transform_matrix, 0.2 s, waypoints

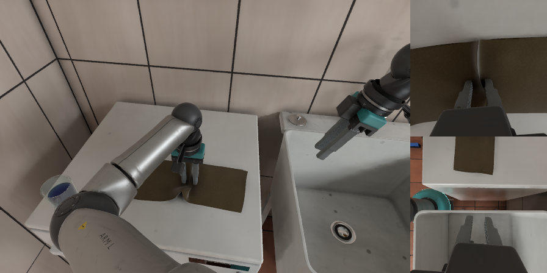R 417 -6 182, 3 30 -95, 100 -8 0, 20. L 406 307 14, 0 0 -100, 1 -100 0, 22. Camera 30 215 553, 72 10 -69, 14 -99 1
right matrix: 0.078 0.997 0.026 0.417 0.951 -0.083 0.299 -0.006 0.300 0.001 -0.954 0.182; gripper: 0.020
left matrix: 1.000 0.012 -0.003 0.406 0.012 -1.000 0.003 0.307 -0.003 -0.003 -1.000 0.014; gripper: 0.022

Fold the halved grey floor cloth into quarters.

right matrix: 0.079 0.997 0.026 0.418 0.951 -0.083 0.299 -0.006 0.300 0.001 -0.954 0.182
left matrix: 1.000 0.012 -0.008 0.406 0.012 -1.000 0.006 0.308 -0.008 -0.006 -1.000 0.012; gripper: 0.013
